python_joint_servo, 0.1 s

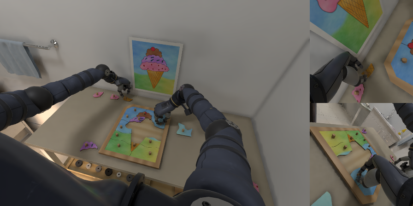R joints 60 17 -71 44 104 -77 -98, 575 -94 30, 0 4 -100, -39 92 4, 1, tips 15 34 124, 16 57 125, 6 45 63, -10 43 56, -22 42 51. L joints 56 17 -51 43 59 -48 -17, 725 163 48, 1 0 -100, -86 51 0, 12, tips 15 -28 124, 15 -66 126, 6 -43 74, -10 -40 66, -21 -40 59. Torso joints 756. Base. Camera 62 -170 656, 71 16 -68, 25 -97 4
right.servo_j([1.053, 0.301, -1.236, 0.773, 1.810, -1.348, -1.703])
right.gripper.move(0.001)
right.move_thumb(0.015, 0.034, 0.124)
right.move_index(0.016, 0.057, 0.125)
right.move_middle(0.006, 0.045, 0.063)
right.move_ring(-0.010, 0.043, 0.056)
right.move_little(-0.022, 0.042, 0.051)
left.servo_j([0.985, 0.297, -0.891, 0.757, 1.034, -0.829, -0.304])
left.gripper.move(0.012)
left.move_thumb(0.015, -0.028, 0.124)
left.move_index(0.015, -0.066, 0.126)
left.move_middle(0.006, -0.043, 0.074)
left.move_ring(-0.010, -0.040, 0.066)
left.move_little(-0.021, -0.040, 0.059)
torso.move(0.756)
base.move(0.000, 0.000, 0.000)

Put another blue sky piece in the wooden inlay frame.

right.move_thumb(0.015, 0.033, 0.124)
right.move_ring(-0.010, 0.042, 0.056)
right.move_little(-0.021, 0.041, 0.051)
left.gripper.move(0.011)
